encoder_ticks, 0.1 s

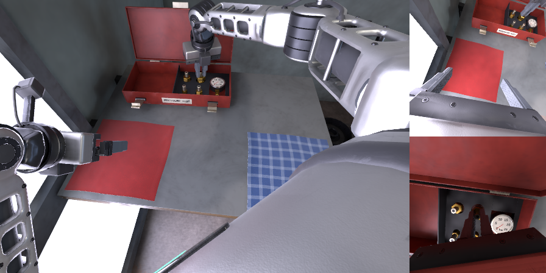R joints 73 37 -84 51 -104 69 -148, 603 -349 54, 18 -6 -98, -29 -96 0, 12. L joints 19 3 -29 125 17 -104 2, 416 30 153, 45 -35 -82, -61 -79 0, 110. Torso joints 460. Base. Head -33 55. Camera 101 -39 502, 48 -31 -82, -54 -84 0
2876,2471,1093,2629,865,2831,370,12,2266,2088,1721,3475,2239,862,2070,110,460,0,0,2048,1673,2673

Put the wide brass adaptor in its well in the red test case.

2873,2470,1093,2627,864,2827,369,8,2266,2088,1721,3475,2239,862,2070,110,460,0,0,2048,1673,2673
